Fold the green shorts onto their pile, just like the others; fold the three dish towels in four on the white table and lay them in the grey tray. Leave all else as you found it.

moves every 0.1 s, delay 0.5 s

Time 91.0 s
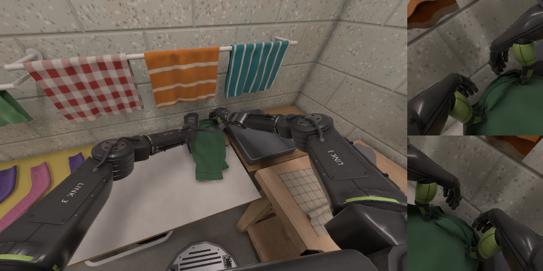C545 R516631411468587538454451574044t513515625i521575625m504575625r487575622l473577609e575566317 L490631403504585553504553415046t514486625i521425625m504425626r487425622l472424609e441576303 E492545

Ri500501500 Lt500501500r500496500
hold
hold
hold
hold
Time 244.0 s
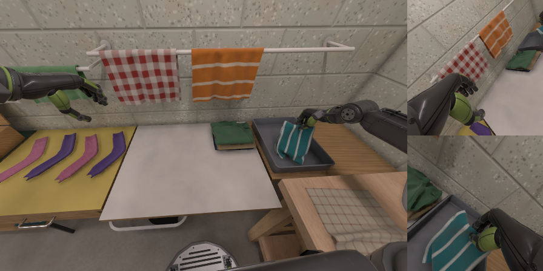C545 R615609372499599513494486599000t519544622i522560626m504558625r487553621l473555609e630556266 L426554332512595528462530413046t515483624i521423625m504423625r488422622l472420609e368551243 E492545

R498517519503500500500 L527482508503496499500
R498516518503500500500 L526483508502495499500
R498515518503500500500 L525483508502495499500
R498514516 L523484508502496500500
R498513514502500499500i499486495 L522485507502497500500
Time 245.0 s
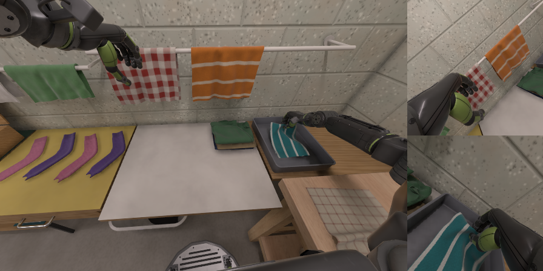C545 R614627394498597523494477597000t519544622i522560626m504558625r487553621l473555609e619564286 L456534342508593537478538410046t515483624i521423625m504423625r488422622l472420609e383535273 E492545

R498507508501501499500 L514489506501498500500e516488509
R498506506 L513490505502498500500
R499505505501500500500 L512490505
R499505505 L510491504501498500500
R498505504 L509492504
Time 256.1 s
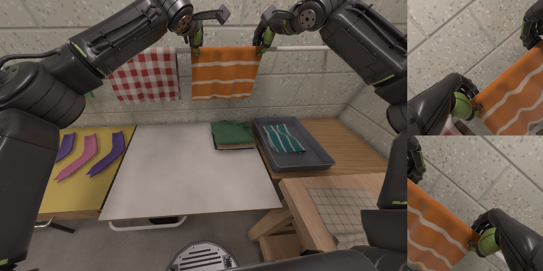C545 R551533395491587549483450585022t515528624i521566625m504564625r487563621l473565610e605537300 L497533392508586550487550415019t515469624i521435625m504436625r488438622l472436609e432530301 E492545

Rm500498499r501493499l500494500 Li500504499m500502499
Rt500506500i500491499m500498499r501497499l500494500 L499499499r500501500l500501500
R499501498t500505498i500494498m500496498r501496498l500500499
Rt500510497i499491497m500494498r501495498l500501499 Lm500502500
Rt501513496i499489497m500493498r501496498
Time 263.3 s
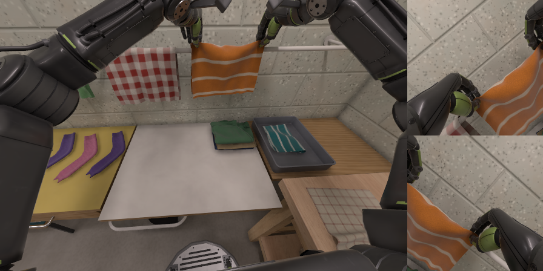C545 R551528392491587549483450585000t516541623i521556625m504556625r487549622l473552609e605535299 L496528389508586550487550415000t516458622i521443624m504444624r488446621l472444609e432527300 E492545

R499493477i499490496r500499499 L499492478
R499495476500499500500 L500495477
R500497474t501514495i500490496 L500498475t501489496m500503499r500501500
R501499473 L500499473500501500500
R501501471e512501486 L501500471
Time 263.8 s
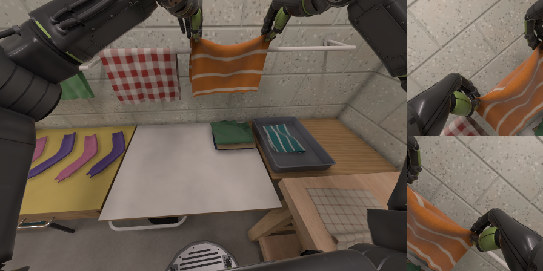C545 R552522383491586550484450585000t516541623i521556626m504555625r487549621l473552609e608534296 L496522380508586550487551415000t515457622i521443624m504445624r488447622l472444609e428523298 E492545

R501502470499499500500 L501502470499501500500
R501503469i499489496 L501504469499502500500i499507497m500504499l500501500
R500504469 L500504470e490497495
R500505470500499500500 L500505471500501500500
R500506472 L499506472500501500500
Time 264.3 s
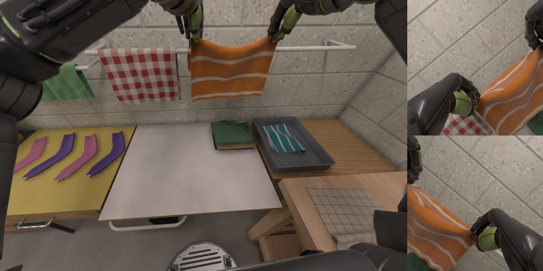C545 R552521372490586550483449584000t516541623i521556626m504555626r487548620l473551609e613535291 L497521369508586550486551415000t515457622i521443625m504445624r488448622l472446609e423522296 E492545

R499509474499499500500 L499510474499501501500
R497512476498499500500 L498513476498501501500
R496518477496499499500 L496517478497501501500
R495522477495499499500 L494522479495501501500
R493525478495499499500 L493526479494501501500
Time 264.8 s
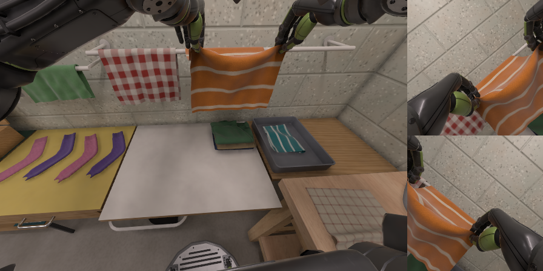C545 R553524355489586550482449584000t516541623i521556626m504555626r487548620l473551609e619537283 L498524352510586550484551415000t515457622i521443625m504446625r488448621l472447609e418521294 E492545

R491526480494499498500 L492528480494501501500e490508498
R491527481494500498500 L492527482494500501500
R491526482494500498500 L491526484494500501500
R489524484494500499500 L489524485494500501500
R487522485493500499500e498496503 L487523486493500501500
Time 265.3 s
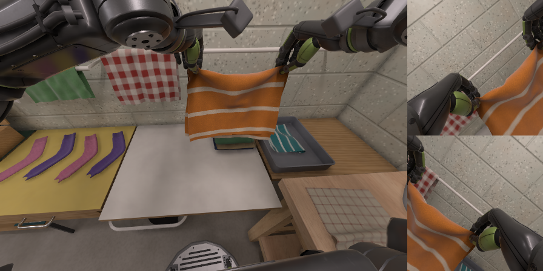C545 R552533342489589545480454587000t516541623i521556626m504555626r487548620l473551609e623540278 L496533340509589545482546413000t515457622i521443625m504446625r488448621l472447609e413523293 E492545

R483522486493500498500e495494509 L484522487493500502500
R481521487493500498500 L481522488493500502500
R478521488493500498500 L479521489493500502500
R476520489493500498500 L477521490493500501500
R475520489493501498500 L476520490493500501500
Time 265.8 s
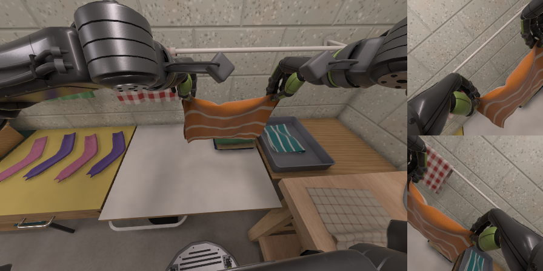C545 R547548333492593535479464591000t516541623i521556626m504555626r487548620l473551609e624542276 L491548331508593535481536409000t515457622i521443625m504446625r488448621l472447609e408528292 E492545

R475519489492501498500 L475519490492500502500
R475517489493501498500 L476517490492500502500
R476516489493500498500 L476516490493500501500e480508483
R476516489493500499500 L477515490494500501500
R477514490494501499500 L477514491494500502500
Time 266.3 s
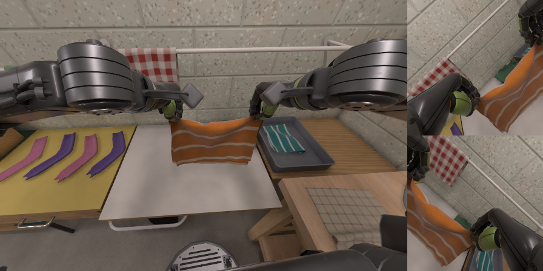C545 R537560327495597523478477595000t516541623i521556626m504555626r487548620l473551609e619539285 L481560325505597523480523405000t515457622i521443625m504446625r488448621l472447609e399535289 E492545

R477513490494501499500 L478513491493500502500
R478512490494500499500e474494517 L478512491494500501500
R478511490495500499500 L478511491494500501500
R478510491495500499500 L479510491495500501500
R479510491495500499500 L479510492495500501500
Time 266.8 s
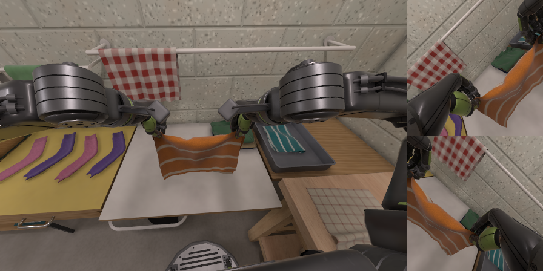C545 R524570321498600509479490597000t516541623i521556626m504555626r487548620l473551609e607536298 L468570320503599510480510403000t515457622i521443625m504446625r488448621l472447609e389541281 E492545

R480509491495500499500 L480509492495500502500
R480508492495501499500 L480508493495500502500
R480507493496501499500 L481507493495500501500
R481507492496500499500 L482506494496500501500
R482506492496500499500 L483506493496500501500
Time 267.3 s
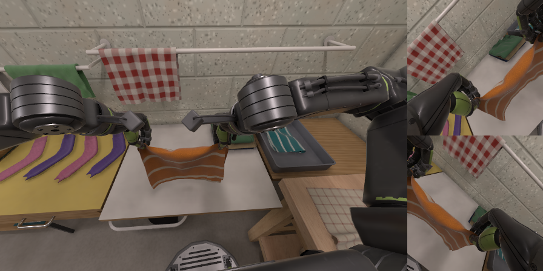C545 R512576316500600499479501598000t516541623i521556626m504555626r487548620l473551609e593533308 L457576315500600499479499402000t515457622i521443625m504446625r488448621l472447609e380546271 E492545

R484505493496500500500 L484505494496500501500
R486505494497500500500 L485504495497500501500
R492503497 L491502496
R498500498 L498500498499500500500
hold
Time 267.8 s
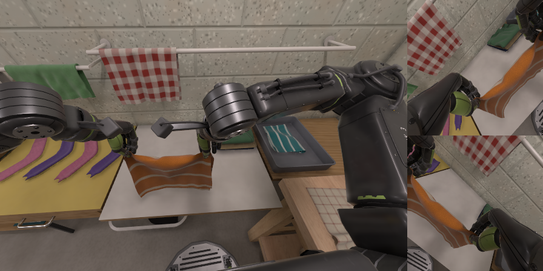C545 R501581312502600490480510598000t516541623i521556626m504555626r487548620l473551609e580533315 L446581312498600491480490403000t515457622i521443625m504446625r488448621l472447609e375549262 E492545

hold
hold
hold
R502499500 L501498499
L502498499
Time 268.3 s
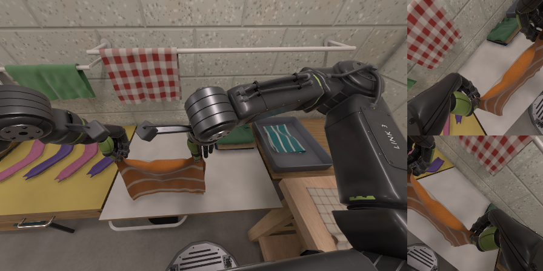C545 R496583310503599487481513597000t516541623i521556626m504555626r487548620l473551609e573534317 L441583310498599486480486403000t515457622i521443625m504446625r488448621l472447609e372550256 E492545

hold
R502500499
hold
hold
hold
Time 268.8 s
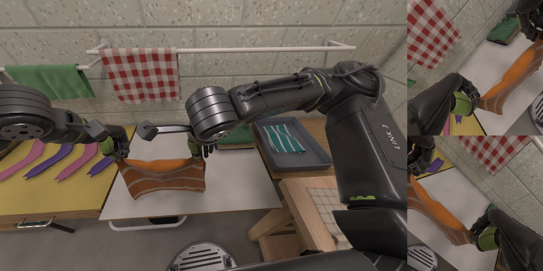C545 R496583311502599487480513597000t516541623i521556626m504555626r487548620l473551609e573534317 L441583310498599486480486403000t515457622i521443625m504446625r488448621l472447609e372550256 E492545

hold
hold
hold
hold
hold
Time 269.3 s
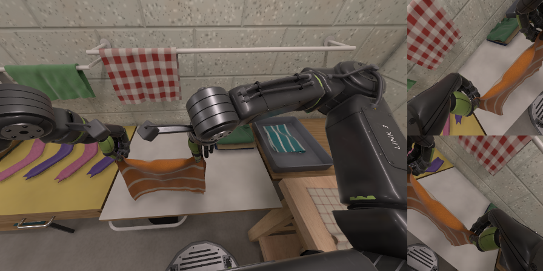C545 R497583311502599487480513597000t516541623i521556626m504555626r487548620l473551609e573534317 L441583310498599486480486403000t515457622i521443625m504446625r488448621l472447609e372550256 E492545

hold
hold
hold
hold
hold
hold
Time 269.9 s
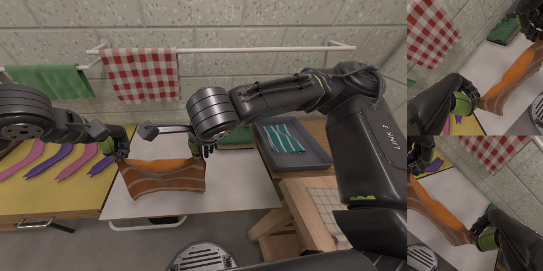C545 R497583311502599487480513597000t516541623i521556626m504555626r487548620l473551609e573534317 L441583310498599486480486403000t515457622i521443625m504446625r488448621l472447609e372550256 E492545

R501500499 L502500499
R502505500499501500500 L502505500
R502511501499502500500 L501511502
R502514503499502500500 L500514503500499501500
R502515504500502500500e500506501 L501515504
R503515505500502500500 L501515505501499500500
R502515505 L501515506
R502515507 L501515507
R501515509501501500500 L501515509e501503503
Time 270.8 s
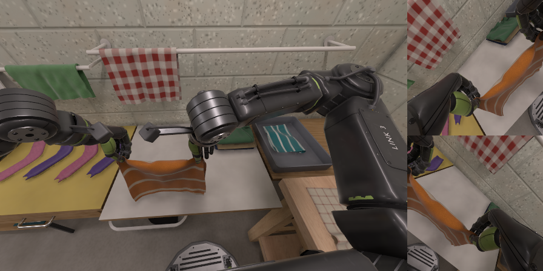C545 R497585311502599486481514597000t516541623i521556626m504555626r487548620l473551609e573536317 L441584311498599486480486403000t515457622i521443625m504446625r488448621l472447609e372551256 E492545

R501515512502501500500 L501515511501500500500
R501515514503500500500 L501514513503500500500
R501515516503500501500 L501514516503500500500
R501514517503500501500 L501514517503500500500
R502514518503500501500 L501514518503500499500
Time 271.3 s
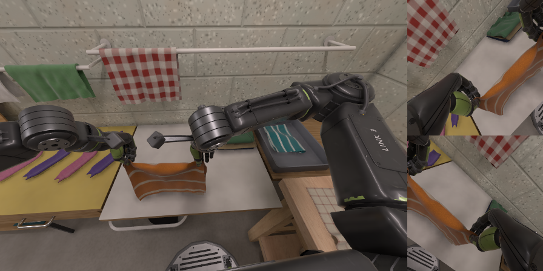C545 R497594314502599485484515598000t516541623i521556626m504555626r487548620l473551609e574540318 L441594314498599487481486403000t515457622i521443625m504446625r488448621l472447609e373555257 E492545

R502514519503500501500 L501514519504500499500
R501514519503500501500 L500514519504500500500
R501515518504500501500 L501515518503500500500
R501515518 L501515518503500499500
R501516518503500500500e500508501 L501516518503500499500
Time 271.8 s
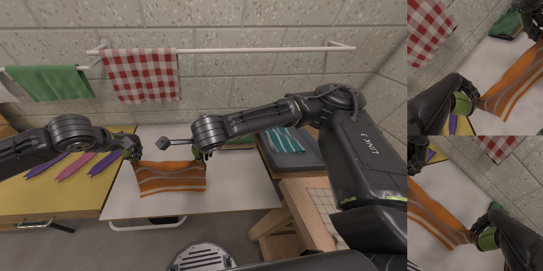C545 R497603323502599489485511598000t516541623i521556626m504555626r487548620l473551609e575546318 L441603322498599490481490402000t515457622i521443625m504446625r488448621l472447609e374558260 E492545

R501516518503500500500e500508501 L501516518503500500500
R501516517503500501500e499507501 L500515518503500500500
R501516517502500501500 L501516517502500500500
R501513518503500501500 L501514517503500500500
R501515517 L501515517503500499500e507505509
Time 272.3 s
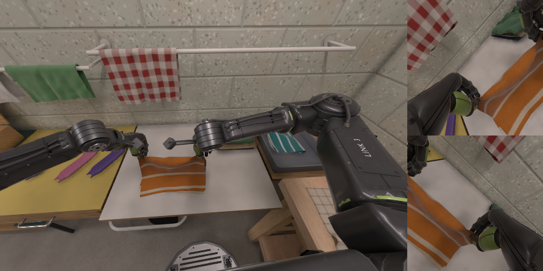C545 R497612333501600495485505599000t516541623i521556626m504555626r487548620l473551609e577552318 L441611333499600495481495402000t515457622i521443625m504446625r488448621l472447609e376563263 E492545

R501515517502500501500 L500515517
R500515517502500501500 L500513518502500500500
R501515516502500500500 L501515517502500500500
R501513516502500500500 L501514516502500500500
R501513515502500501500 L500513515502500500500
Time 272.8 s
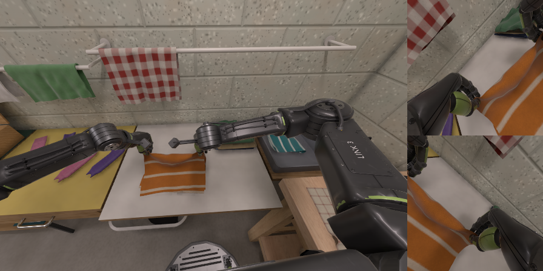C545 R497620344500600499485501599000t516541623i521556626m504555626r487548620l473551609e576555318 L441620343500600500481500402000t515457622i521443625m504446625r488448621l472447609e379567268 E492545

R500513515 L501512515
R501513515501500500500 L501512514
R501512515 L501512514501500500500
R501511513501500500500e493505501 L500512513
R500510511e493504501 L500510512502500500500
